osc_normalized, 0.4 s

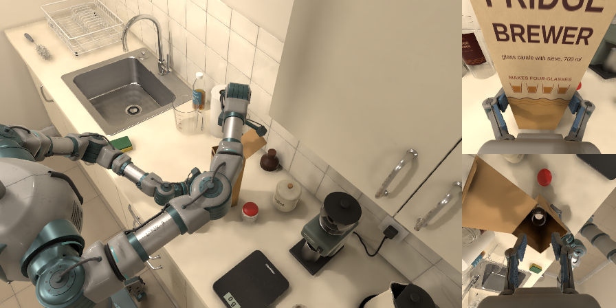R 610 -52 328, 0 2 -100, -88 -47 0, 47. L 590 -45 117, 94 -28 -21, -29 -96 0, 88. Base. Camera 72 -590 1173, 46 46 -76, 77 -64 8

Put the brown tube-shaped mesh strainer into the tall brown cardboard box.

[-0.009, -0.011, 0.037, 0.009, -0.025, 0.000, -0.81, 0.000, 0.000, 0.000, 0.000, 0.000, 0.000, -1.00, 0.000, 0.000, 0.000]
